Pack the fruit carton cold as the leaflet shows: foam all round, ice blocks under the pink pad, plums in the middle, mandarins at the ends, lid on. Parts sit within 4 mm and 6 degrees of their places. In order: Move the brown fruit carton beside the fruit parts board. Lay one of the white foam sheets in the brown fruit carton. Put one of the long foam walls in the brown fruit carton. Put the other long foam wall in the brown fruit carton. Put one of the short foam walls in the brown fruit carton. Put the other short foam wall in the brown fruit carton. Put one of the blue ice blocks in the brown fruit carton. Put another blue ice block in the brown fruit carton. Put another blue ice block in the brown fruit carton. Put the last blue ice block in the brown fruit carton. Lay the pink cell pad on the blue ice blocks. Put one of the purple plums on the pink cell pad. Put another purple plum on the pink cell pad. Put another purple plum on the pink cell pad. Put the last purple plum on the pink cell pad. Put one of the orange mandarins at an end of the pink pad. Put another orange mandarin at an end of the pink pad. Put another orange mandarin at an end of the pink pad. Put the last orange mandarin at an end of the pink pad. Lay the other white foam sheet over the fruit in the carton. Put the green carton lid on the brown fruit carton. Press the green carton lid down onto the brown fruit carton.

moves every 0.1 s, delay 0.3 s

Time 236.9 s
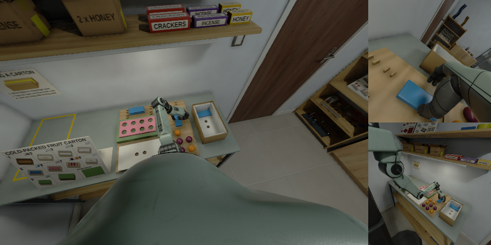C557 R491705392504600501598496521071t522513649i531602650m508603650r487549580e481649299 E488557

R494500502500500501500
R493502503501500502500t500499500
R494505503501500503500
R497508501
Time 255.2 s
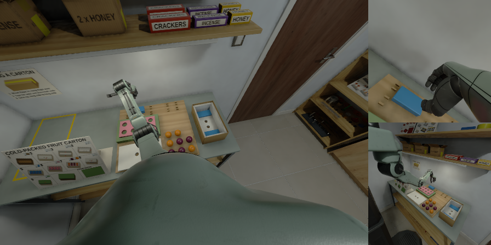C557 R400676416499600500479500598036t520528648i531584649m508584650r487548579e456628313 E488557

hold
hold
hold
hold
R500503500
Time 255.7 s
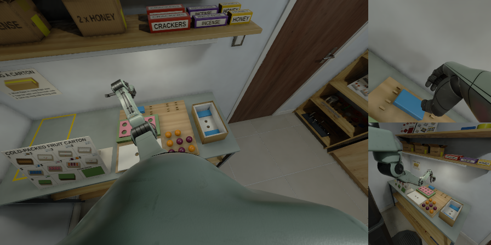C557 R398676417499600501479499598036t520528648i531584649m508584650r487548579e454626314 E488557

R500509500e500508500
R500517500e500516500
R501523500e500520500
R500523500e500519500
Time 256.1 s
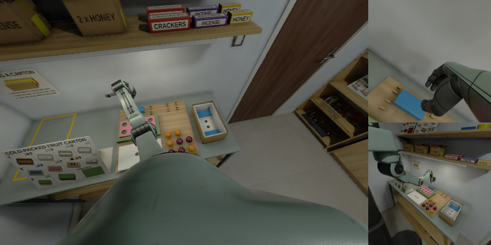C557 R398676417499600501479499598036t520528648i531584649m508584650r487548579e454626314 E488557

R500520500e500519500
R500517500e500519500
R500513500e500519501
hold
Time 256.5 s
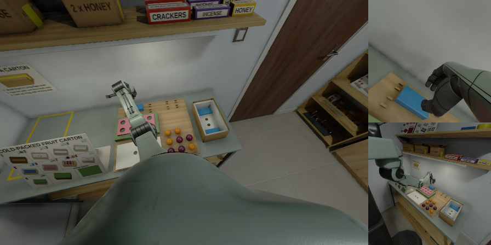C557 R398678417499600501479499598036t520528648i531584649m508584650r487548579e454625314 E488557

hold
hold
hold
hold
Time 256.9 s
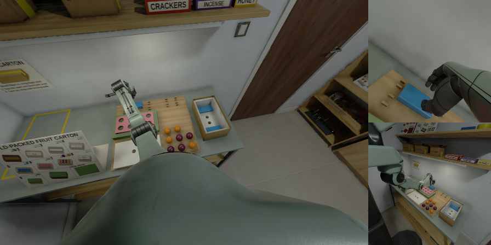C557 R398676417499600501479499598036t520528648i531584649m508584650r487548579e454626314 E488557

R501506500t500497501i500503501m500503500
R501510500t500494501i500507501m500507500
R500513500t500491500i500510500m500510500
R500514501t500489500i500511500m500511500
